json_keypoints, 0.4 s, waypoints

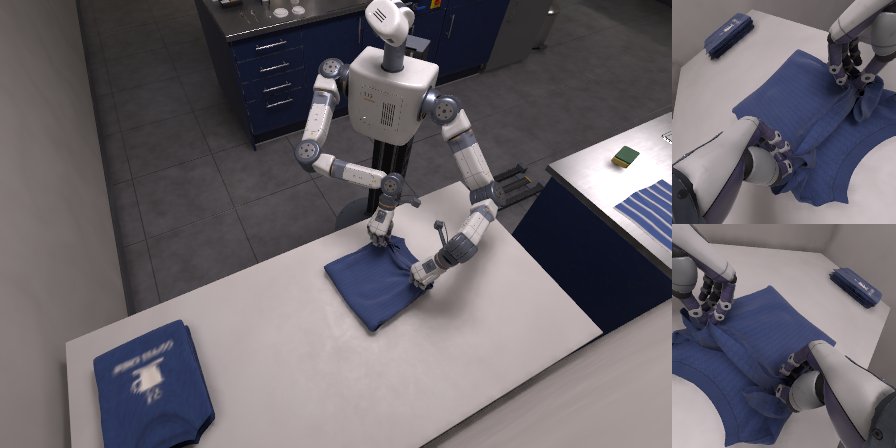R 464 204 72, -5 22 -97, 98 -17 -9, 1, tips 16 41 122, 20 57 125, 4 58 125, -13 54 122, -27 55 109. L 537 362 70, -22 1 -98, -71 68 17, 0, tips 16 -41 123, 22 -56 126, 4 -55 125, -12 -50 122, -27 -52 110. Base. Camera 1190 385 1183, -52 -28 -81, -47 88 0
{"right": {"points": [469.9, 177.0, 188.9, 453.3, 205.3, 73.0, 474.0, 201.8, 71.1], "thumb": [16.1, 41.4, 122.2], "index": [20.3, 56.9, 124.8], "middle": [4.0, 58.1, 124.7], "ring": [-12.6, 53.8, 121.8], "little": [-27.3, 55.0, 109.0]}, "left": {"points": [562.8, 360.7, 187.2, 529.5, 369.0, 71.8, 543.7, 355.4, 68.4], "thumb": [16.3, -40.8, 123.4], "index": [21.9, -56.0, 126.1], "middle": [4.2, -55.5, 124.9], "ring": [-12.4, -49.7, 121.9], "little": [-27.2, -51.5, 109.6]}, "base": [0.0, 0.0, 0.000]}

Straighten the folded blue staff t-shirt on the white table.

{"right": {"points": [468.1, 178.3, 181.7, 451.6, 207.3, 66.0, 471.2, 204.0, 64.1], "thumb": [16.4, 48.3, 120.0], "index": [20.1, 50.6, 122.7], "middle": [4.3, 56.0, 123.7], "ring": [-12.6, 54.2, 121.7], "little": [-27.2, 55.0, 109.0]}, "left": {"points": [559.8, 361.4, 184.4, 524.8, 371.2, 69.6, 538.9, 357.5, 65.9], "thumb": [16.9, -52.1, 119.2], "index": [20.2, -47.5, 122.6], "middle": [4.4, -51.9, 123.2], "ring": [-12.4, -50.4, 121.9], "little": [-27.1, -51.5, 109.6]}, "base": [-0.2, 0.0, 0.000]}
